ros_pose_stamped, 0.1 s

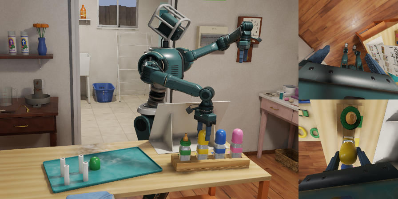R 486 -493 156, 0 0 -100, -83 56 0, 50. L 494 176 457, 0 0 -100, 0 -100 0, 110. Base. Camera 915 -1865 689, -45 86 -25, 88 48 3
right_pose: {position: {x: 0.4860, y: -0.4928, z: 0.1558}, orientation: {x: 0.471, y: -0.882, z: -0.002, w: 0.001}}
right_gripper: {position: 0.0504}
left_pose: {position: {x: 0.4944, y: 0.1757, z: 0.4569}, orientation: {x: -1.000, y: -0.001, z: 0.000, w: 0.000}}
left_gripper: {position: 0.1100}
base: {forward: 0.0000, left: 0.0000, turn_left: 0.000}

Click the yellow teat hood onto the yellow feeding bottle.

right_pose: {position: {x: 0.4859, y: -0.4926, z: 0.1629}, orientation: {x: 0.471, y: -0.882, z: 0.000, w: 0.001}}
right_gripper: {position: 0.0399}
left_pose: {position: {x: 0.4939, y: 0.1760, z: 0.4575}, orientation: {x: -1.000, y: -0.001, z: 0.000, w: 0.000}}
base: {forward: -0.0002, left: -0.0001, turn_left: 0.000}
